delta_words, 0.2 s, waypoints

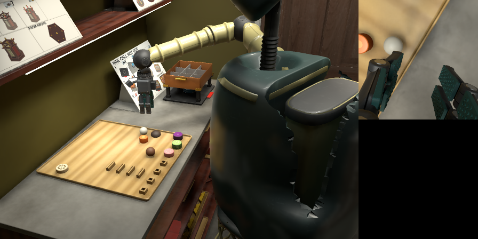R -171 707 1446, 0 100 0, 13 0 99, 51. Base. Camera 828, -1 47 88, 100 3 0

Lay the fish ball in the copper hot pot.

R left 13 down 22 near 39 ccw 1 B500500500
